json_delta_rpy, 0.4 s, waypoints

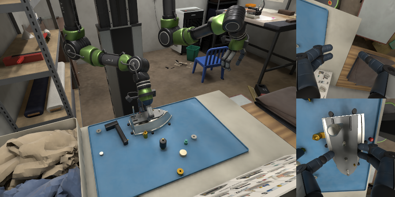R 379 -25 862, 0 -1 -100, -100 1 0, 53, tips 0 -34 132, 12 36 137, -12 36 137. L 380 422 1018, 0 0 -100, -20 98 0, 60, tips 0 39 137, 12 -38 138, -12 -38 138. Base. Camera 975 -220 1419, -76 26 -59, 36 93 -4

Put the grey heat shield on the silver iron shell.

{"right": {"position": {"x": 6.8, "y": 6.9, "z": 18.8}, "rotation": {"roll": 0.1, "pitch": 0.4, "yaw": -0.1}, "grip": 0.43, "thumb": {"thumb_x": 0.0, "thumb_y": -1.1, "thumb_z": 1.9}, "index": {"index_x": 0.0, "index_y": -1.0, "index_z": -1.0}, "middle": {"middle_x": 0.0, "middle_y": 0.0, "middle_z": -1.0}}, "left": {"position": {"x": 0.2, "y": 0.7, "z": -0.3}, "rotation": {"roll": 0.1, "pitch": 0.1, "yaw": 0.8}, "thumb": {"thumb_x": 0.0, "thumb_y": 0.1, "thumb_z": 0.1}, "index": {"index_x": 0.0, "index_y": 0.6, "index_z": -0.3}, "middle": {"middle_x": 0.0, "middle_y": 0.5, "middle_z": -0.3}}, "base": {"forward": -0.3, "left": 0.5, "turn_left": 0.0}}
